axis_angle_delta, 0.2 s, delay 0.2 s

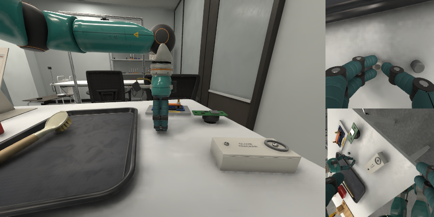R 436 -257 960, 23 60 -77, -27 -72 -64, 109, tips 0 -64 145, 12 63 146, -12 62 147. L 489 168 767, -3 -1 -100, 94 33 -3, 6, tips 0 11 146, 12 -12 147, -12 -12 147. Base. Head 22 17. Camera 178 36 923, 88 36 -29, 38 -92 0

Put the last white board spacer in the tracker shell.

right position: 0.0 0.0 0.0; gripper: 11.0; thumb: 0.0 0.0 0.0; index: 0.0 0.0 0.0; middle: 0.0 -0.1 0.0
left position: 0.3 0.2 2.0; gripper: 0.0; thumb: 0.0 -0.3 -0.1; index: 0.0 0.2 0.0; middle: 0.0 0.2 0.0
base: 0.0 0.0 0.0
head: 0.2 -0.1
